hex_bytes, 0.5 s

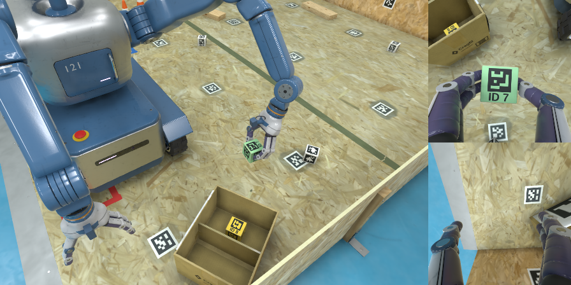R -265 651 288, 0 100 0, 82 0 57, 126, tips 0 -75 146, 12 74 147, -12 74 147. L 142 683 625, -34 93 -16, -44 0 90, 45, tips 0 31 145, 12 -31 147, -12 -31 147. Camera 881, 1 72 69, 100 -1 0

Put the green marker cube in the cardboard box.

800800800800800800000800800800800800800800800800A795908D08D37E7622C1D800800800800800800800800800
